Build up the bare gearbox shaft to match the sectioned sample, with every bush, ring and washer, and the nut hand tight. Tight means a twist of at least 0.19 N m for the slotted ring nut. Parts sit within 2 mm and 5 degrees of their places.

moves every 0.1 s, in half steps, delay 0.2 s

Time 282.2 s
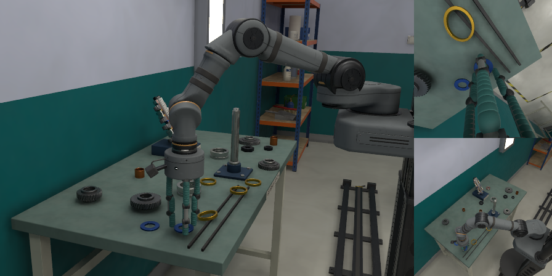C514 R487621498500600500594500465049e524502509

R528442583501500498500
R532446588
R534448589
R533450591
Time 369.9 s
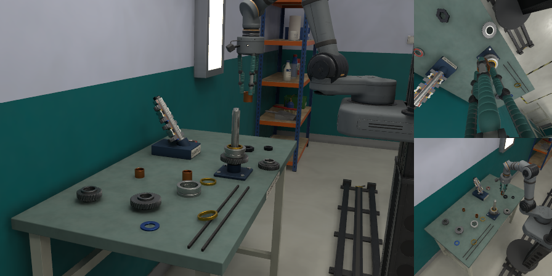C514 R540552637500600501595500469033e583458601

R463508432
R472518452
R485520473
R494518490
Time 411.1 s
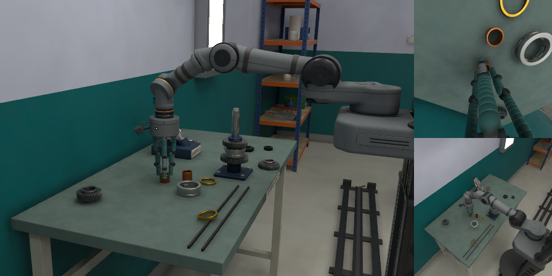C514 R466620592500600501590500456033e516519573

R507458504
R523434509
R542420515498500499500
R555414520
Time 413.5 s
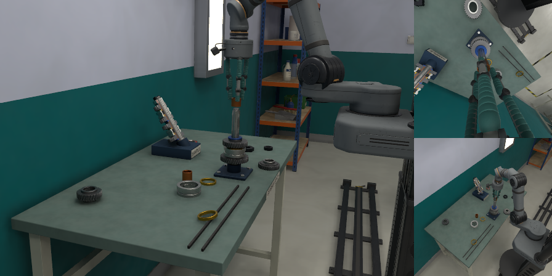C514 R528556615500600500590500456033e565461574

R500500500
hold
R498506503492500493500
R494512506485500487500
R495518509487500490500
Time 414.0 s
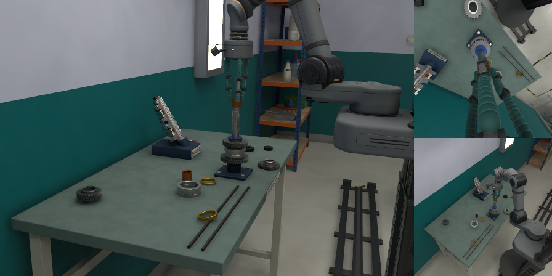C514 R528556615500600500590500456033e565461574

R498516503
R502508497
hold
R501502498
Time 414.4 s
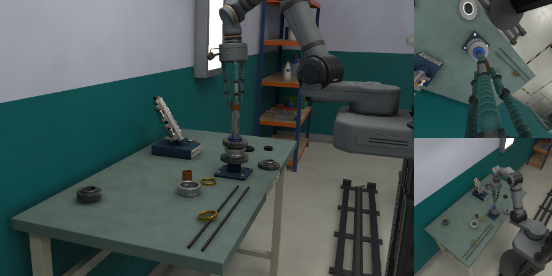C514 R527559616507599492590490457033e560465581

R504502498
R505500496
R503500495
R503504495503500502500
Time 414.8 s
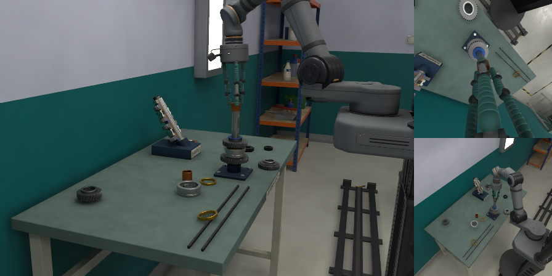C514 R528560616506600493590491457033e561464581

R503506495504500505500
R502504497502500504500
hold
hold
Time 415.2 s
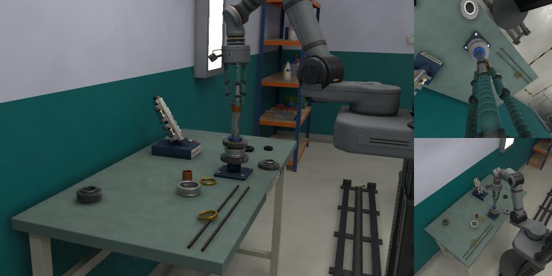C514 R528561615504600496590495457033e562463578

R502502497505500503500
R502508497509500508500
R502524497
R498542499
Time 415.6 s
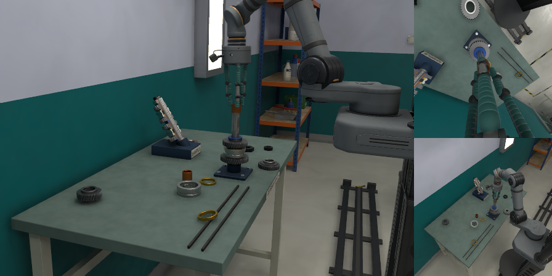C514 R528561615502600497590497456033e563463577

R498564499
R498574499
R499566497
R499554497502500501500
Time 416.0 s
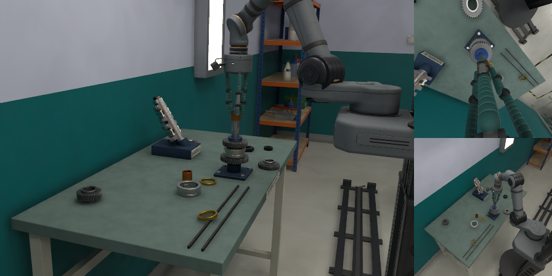C514 R528570615500600500590500456033e561464578

R499538497
R498524499500500500515
R501512498
hold
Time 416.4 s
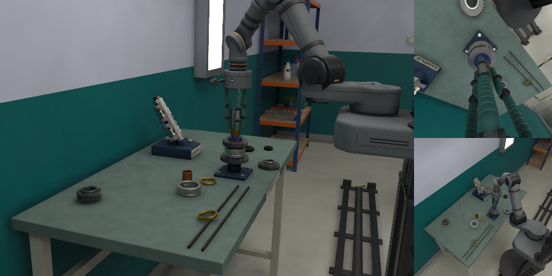C514 R528582615500600501590500456033e557468582

R500500500
hold
hold
R500476500499500502516
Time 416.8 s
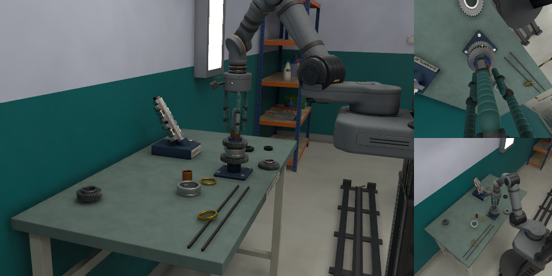C514 R528584615500600500590500456048e556469582

R500450500
R500426500
R502414501
R504418505
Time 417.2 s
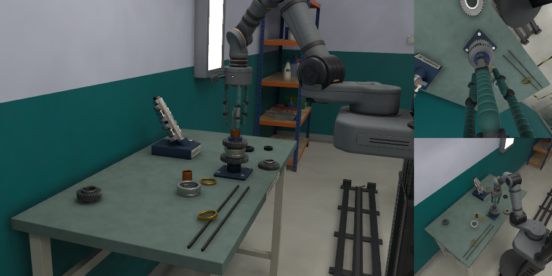C514 R528577615499600500590501457056e558467580

R510432506
R526456515
R542480524
R551514532
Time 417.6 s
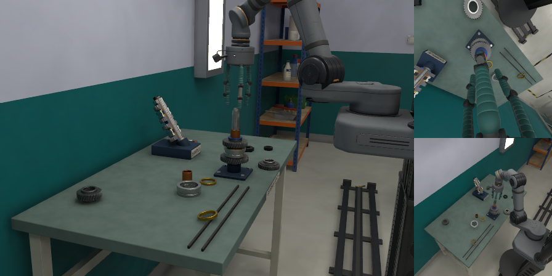C514 R530560616499600501590501456064e565462575

R556544535e507508525
R556570535e501514535
R553586528
R549594531
